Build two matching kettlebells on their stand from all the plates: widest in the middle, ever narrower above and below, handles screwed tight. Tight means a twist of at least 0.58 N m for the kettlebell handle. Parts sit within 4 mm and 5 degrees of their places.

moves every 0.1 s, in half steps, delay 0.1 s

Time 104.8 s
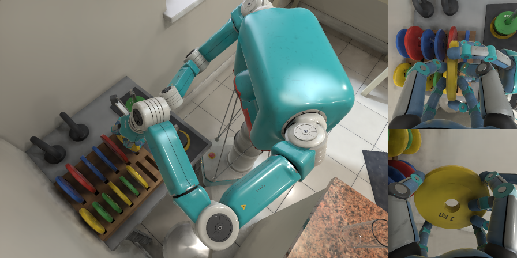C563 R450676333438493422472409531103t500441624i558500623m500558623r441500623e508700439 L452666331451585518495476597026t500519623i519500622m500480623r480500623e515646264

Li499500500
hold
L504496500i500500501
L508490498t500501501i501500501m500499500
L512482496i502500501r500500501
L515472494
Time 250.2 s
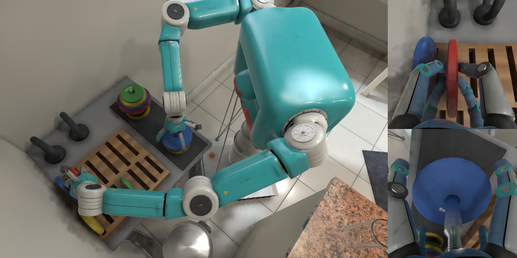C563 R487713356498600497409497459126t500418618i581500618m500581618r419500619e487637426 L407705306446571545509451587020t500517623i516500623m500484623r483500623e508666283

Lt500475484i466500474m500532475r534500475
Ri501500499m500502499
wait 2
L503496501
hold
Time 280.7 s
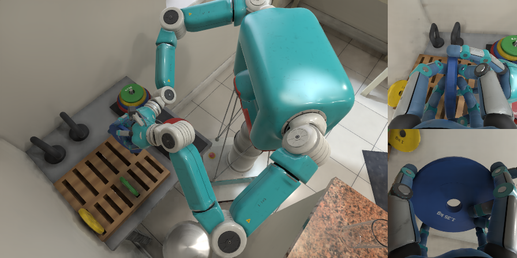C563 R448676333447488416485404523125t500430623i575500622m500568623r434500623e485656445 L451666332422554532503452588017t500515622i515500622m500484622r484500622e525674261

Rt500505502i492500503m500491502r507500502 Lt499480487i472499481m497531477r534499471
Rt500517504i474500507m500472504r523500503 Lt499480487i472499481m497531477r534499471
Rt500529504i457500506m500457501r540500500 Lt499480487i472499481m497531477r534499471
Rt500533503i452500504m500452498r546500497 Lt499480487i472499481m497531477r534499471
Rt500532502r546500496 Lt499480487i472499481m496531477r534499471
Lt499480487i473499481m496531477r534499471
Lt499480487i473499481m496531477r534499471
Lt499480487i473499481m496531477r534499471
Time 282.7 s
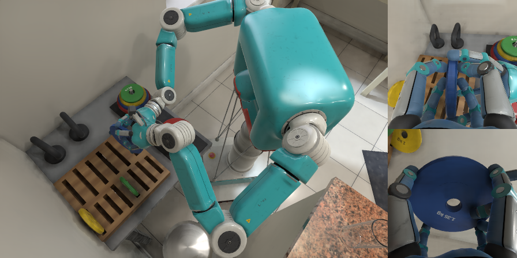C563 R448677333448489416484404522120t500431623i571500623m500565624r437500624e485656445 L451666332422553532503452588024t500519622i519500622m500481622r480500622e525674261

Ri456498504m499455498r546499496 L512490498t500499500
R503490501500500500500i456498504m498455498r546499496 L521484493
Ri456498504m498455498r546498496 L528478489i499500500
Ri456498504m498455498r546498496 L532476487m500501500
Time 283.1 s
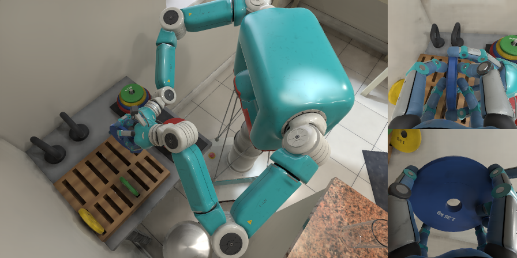C563 R448676333448489416484404522120t500432623i571500623m500565624r437500624e485656445 L454664331422553532503452588024t500518622i519500622m500481622r480500622e526673260

Ri456498504m498455498r546498496 L534476487
Ri456498504m498455498r546498496 L535472486t500504501i504500501m500497500r497500500
Ri457498504m498455498r546498496 L542470485t500505501i505500501m500496500r496500500
Ri457497504m498455498r546498496 L540470485t500505501i505500501
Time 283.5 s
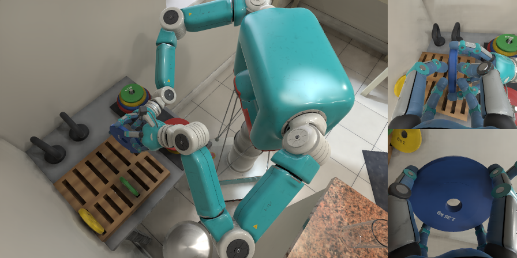C563 R448676333448489416484404522120t500431623i571500623m500565624r437500624e485656445 L461659327422553532503452588027t500520622i520500622m500480623r479500622e529670257

R505490502504500498500i457497504m498455498r546498496 L531478490r498500501
R509490504506502494500i457497504m497455498r546497496 L520486494t500502500
R514490509510504490500i457497504m497455498r546497496
R519492510517504484500i457497504m497455498r546497496 Lt500501500i501500500m500499500
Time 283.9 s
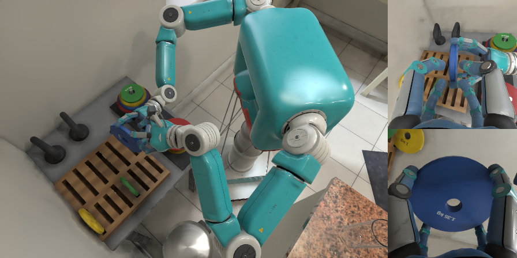C563 R449677334446494416482404519120t500431623i571500623m500565624r437500624e484654445 L466656325422553532503452588034t500524623i523500623m500477623r476500623e531668253

R523488513520504482500i457497504m497455498r547497496 L504496503
R526490515523504479500i457496504m497455498r547497496
R526490515523504479500t499533503i457496504m497455498r546497496e502412495
R525490516524506481500t499533503i457496504m497455498r546497496
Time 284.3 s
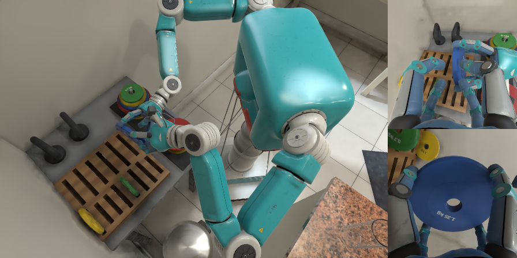C563 R453677337445515418468405504120t500431623i571500623m500565624r437500624e483641446 L466656325422553532503452588035t500524623i524500623m500476623r476500623e531668253

R525488516524506481500t499533503i458496504m497455498r546496496
R525490516523504479500t499533503i458496504m497455498r547496496 L501498497
R523490517523504479500t499533503i458496504m497455498r547496496 L497502490497498499500
R525492516524506478500t499533503i458496504m497455498r547496496 L489508479495498496500e504504495
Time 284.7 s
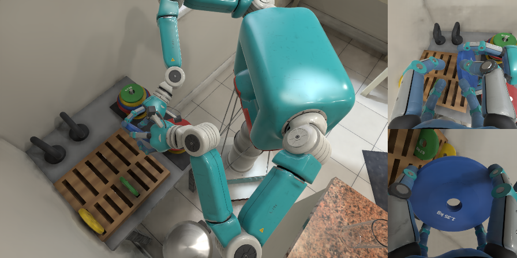C563 R458677340446538425453412489120t500431623i571500623m500565624r437500624e485624443 L465656325422554531503452588035t500524623i524500623m500476623r476500623e531667253

R526492515524506481500t499533503i458496504m496455498r547496496 L479516466493498495500
R525490514524504481500t499533503i459496504m496455498r547496496 L469524455490496494500
R526492515524504481500t499533503i459495504m496456498r547496496 L464528449487496493500
R528494514523506479500t499533503i459495504m496456498r547496496e552420454 L464530445487496493500
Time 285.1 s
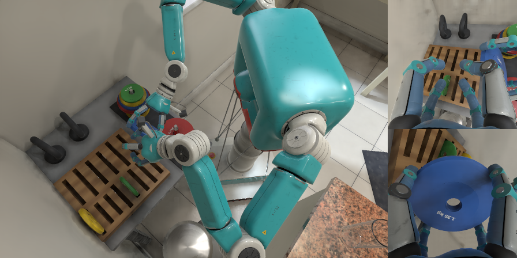C563 R463678344451559436440424476120t500431623i571500623m500565624r437500624e491607438 L459661317424559526498458591035t500524623i524500623m500476623r476500623e533668252

R529498516524506478500t499533503i459495504m496456498r547496496 L463530443487496493500
R526494515524504481500t499533503i459495504m496456498r547496496 L465526448487496493500
R524494515518504483500t499533503i459495504m496456498r547496496 L470522457490498494500
R518492513516506487500t499533503i460495504m496456498r547495496e553460456 L473520462490498494500
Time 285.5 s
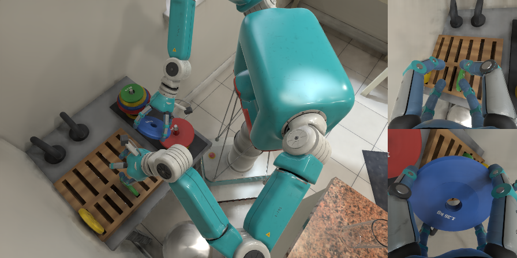C563 R469681347460577450428440466120t500431623i571500623m500565624r437500624e504592426 L451668305427565519494467594035t500524623i524500623m500476623r476500623e536667250

R519492510518506486500t499533503i460495504m496456498r547495496e521484484 L471522459490496494500
R524498512520506482500t499533503i460495504m496456498r547495496 L465524451488496495500
R531502515523504479500t499533503i460495504m496456498r547495496 L463528447487496493500
R532502517524504478500t499533502i460495504m496456498r548495495 L462528446487496493500
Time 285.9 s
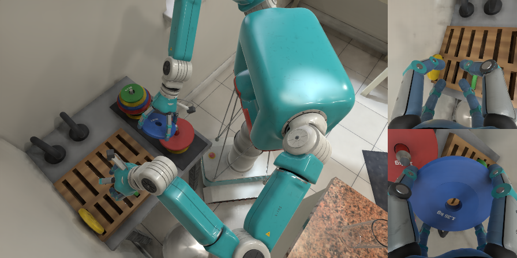C563 R473682350467587464420454461120t500432624i571500623m500565624r437500624e508589421 L444675294430570512490475596035t500524623i524500623m500476623r476500623e535666249

R532500513523504479500t499533503i461495504m496457498r547495496 L464528445487496493500
R532502513523504479500t499533502i461494504m496457498r547495495 L464528445487496493500
R532504513523506479500t499533502i461494504m496457498r548495495 L461530448486496491500
R531504515523506479500t499533502i461494504m496457498r548495495 L460534451486496491500
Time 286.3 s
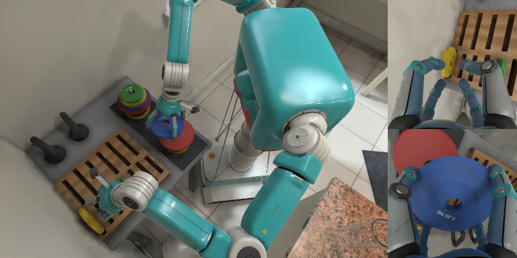C563 R479685353482597481413475458120t500432624i571500623m500565624r437500624e502595423 L435682282434575503486484598035t500524623i524500623m500476623r476500623e533664251

R530502513523504479500t499533502i461494504m496457498r548495495 L463538461490498494500
R528502510521504480500t499533502i461494504m496457498r549495495 L465542473494498497500
R522502507516504487500t499533502i461494504m496457498r549495495e501514481 L467544486
R515506508511502492500t499533502i462494504m495457498r548495495 L469546494
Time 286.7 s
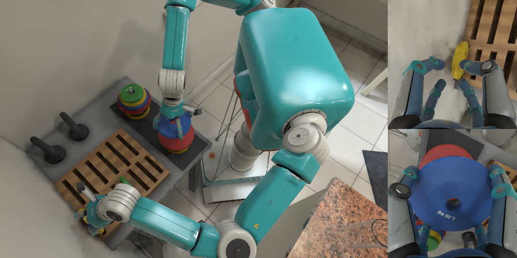C563 R485688356497600498409496458119t500432624i571500623m500565624r437500624e500601420 L427692274438578497484492598035t500524623i524500623m500476623r476500623e528665255

R510506506t499533502i462494504m495457498r547495495 L477540499
R506508503501500497500t499533502i462494504m495457498r548495495 L485526501
R503504501t499533502i462494504m495457498r549495494 L494512501
R503498501t499533502i462494504m495457498r549495494 L500502500
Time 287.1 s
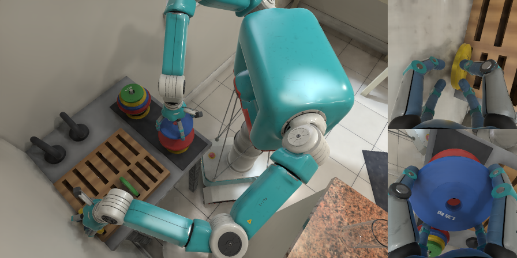C563 R486692357500600502409500459119t500432624i571500623m500565624r437500624e500603418 L421700273438578497484492598035t500524623i524500623m500476623r476500623e525668259

Rt499533502i462494504m495457498r548495495
R503488501t499533502i462494504m495457498r548494495
Rt499533503i462494505m495457499r548494495
R502490499t499533502i463494504m495457498r549494494 L502498499
R502492499496500502500t499534502i463494504m495457498r549494494 L499500498
